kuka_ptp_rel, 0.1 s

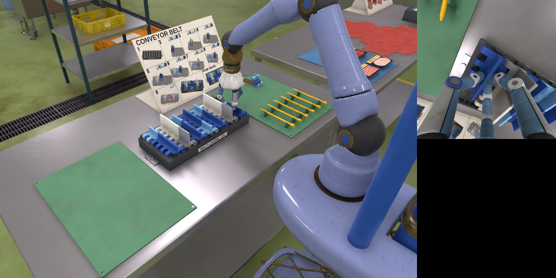R joints 16 34 13 96 -11 52 -87, 543 -57 66, -1 -2 -100, 1 100 -2, 6, tips 0 -13 147, 7 7 146, -7 7 145. Torso joints 530. Base. Camera -137 717 725, 56 -54 -62, -69 -72 0

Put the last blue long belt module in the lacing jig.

GRIP(8.8)
SET_index({index_x 1.5, index_y 1.1, index_z 0.0})
SET_middle({middle_x -1.5, middle_y 1.1, middle_z 0.0})
